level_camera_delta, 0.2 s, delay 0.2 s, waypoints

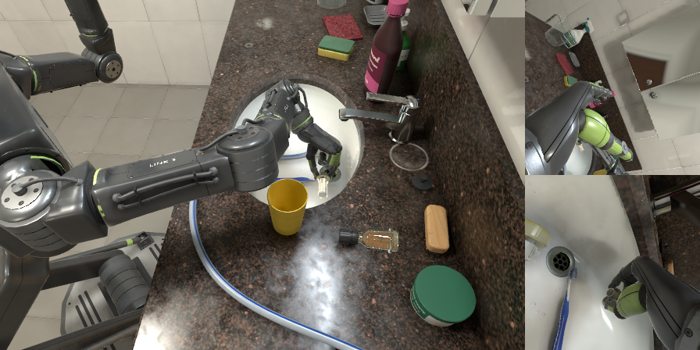R 119 696 534, -4 87 -49, 99 -4 -14, 6, tips 15 32 124, 16 61 124, 6 45 63, -10 42 57, -22 42 51. L -247 246 798, 71 -17 -69, -71 -19 -68, 96, tips 15 12 123, 21 -106 124, 4 -106 125, -13 -107 122, -28 -104 102. Camera 1463, -4 79 61, 100 5 0

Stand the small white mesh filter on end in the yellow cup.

R490485495500500500495t500503499i500498500m500499503r500500502l501499502 L500499500
